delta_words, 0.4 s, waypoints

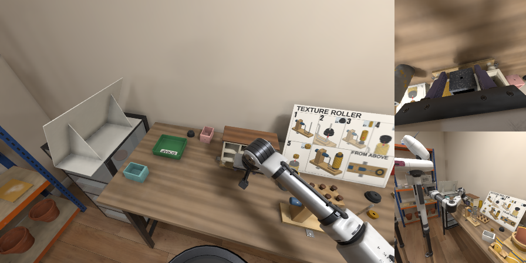R 199 542 388, 10 92 39, -97 0 25, 65. Base. Camera 614, 0 65 76, 100 0 0

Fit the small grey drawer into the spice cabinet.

R left 2 near 7 tipaway 1 close 27 B500500500
